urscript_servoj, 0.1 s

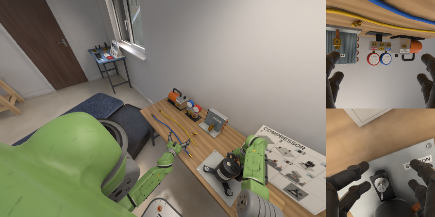R joints -4 22 33 36 144 110 -87, 607 -159 54, 0 0 -100, -57 -82 0, 63, tips 18 -25 146, 18 55 150, -18 55 150, -18 -25 146. L joints -8 -36 19 104 -41 -27 -31, 503 215 123, 93 17 -31, -18 98 -1, 126, tips 18 71 147, 18 -71 147, -18 -71 147, -18 71 146. Torso joints 780. Base. Camera 98 51 825, 57 44 -69, 61 -79 0
servoj([-0.0747, 0.3789, 0.5794, 0.6293, 2.5159, 1.9265, -1.5141]) # right
rq_move(127) # right
set_thumb([0.018, -0.025, 0.146]) # right
set_index([0.018, 0.055, 0.150]) # right
set_middle([-0.018, 0.055, 0.150]) # right
set_ring([-0.018, -0.025, 0.146]) # right
servoj([-0.1359, -0.6312, 0.3306, 1.8209, -0.7221, -0.4719, -0.5404]) # left
rq_move(1) # left
set_thumb([0.018, 0.071, 0.147]) # left
set_index([0.018, -0.071, 0.147]) # left
set_middle([-0.018, -0.071, 0.147]) # left
set_ring([-0.018, 0.071, 0.146]) # left
set_torso([0.780])
set_base([0.000, 0.000, 0.0000])

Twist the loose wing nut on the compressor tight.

servoj([-0.0824, 0.3772, 0.5829, 0.6276, 2.5150, 1.9281, -1.5333]) # right
rq_move(99) # right
set_thumb([0.018, -0.024, 0.146]) # right
set_index([0.018, 0.071, 0.146]) # right
set_middle([-0.018, 0.065, 0.147]) # right
set_base([0.000, 0.000, -0.0001])
